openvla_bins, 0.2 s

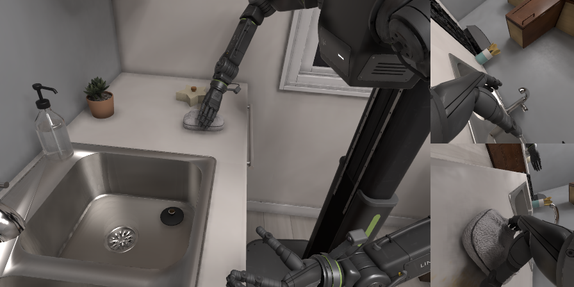R -38 -89 1047, -51 70 50, -1 58 -82, 81, tips 13 -23 96, 18 101 97, 3 102 98, -10 102 95, -24 99 77. L 55 175 450, -84 -47 28, 50 -45 74, 81, tips 13 10 103, 18 -89 104, 3 -89 105, -11 -90 102, -24 -88 86. Base. Camera 1472, 5 -82 -58

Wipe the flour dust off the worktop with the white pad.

128 128 128 128 128 128 255 128 129 129 128 129 128 128 128 128 128 128 128 128 128 128 128 128 128 128 128 128 255 128 128 128 128 128 128 128 128 128 128 128 128 128 128 128 128 128 128
